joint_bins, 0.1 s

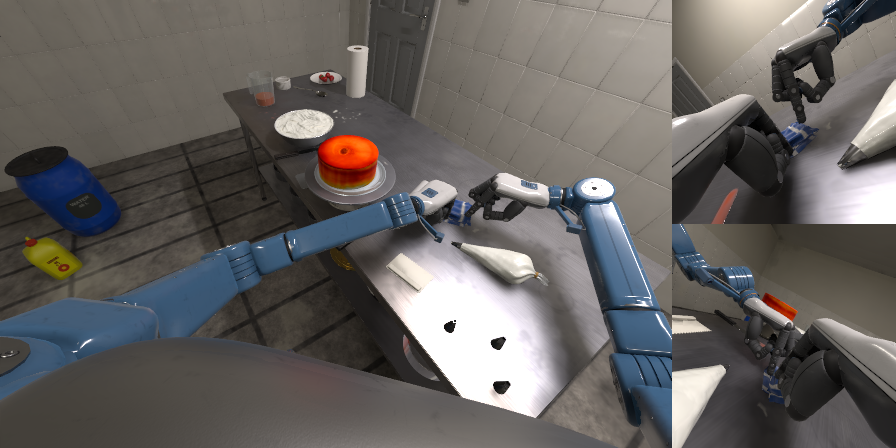R joints 37 32 -16 70 102 -80 -67, 799 -258 55, 4 55 -83, 29 79 54, 0, tips 30 62 114, 25 67 177, 9 62 105, -14 57 94, -32 55 85. L joints 44 14 -62 90 10 -39 43, 807 -189 18, 36 -36 -86, -74 46 -50, 0, tips 30 -63 114, 25 -67 176, 8 -62 105, -14 -57 94, -31 -55 84. Torso joints 383. Camera 135 15 655, 65 16 -75, 23 -97 0

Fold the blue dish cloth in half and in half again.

126 127 128 127 128 129 126 0 128 128 128 128 128 128 128 128 128 128 128 128 128 128 128 128 128 128 128 128 128 128 0 128 128 128 128 128 128 128 128 128 128 128 128 128 128 128 128
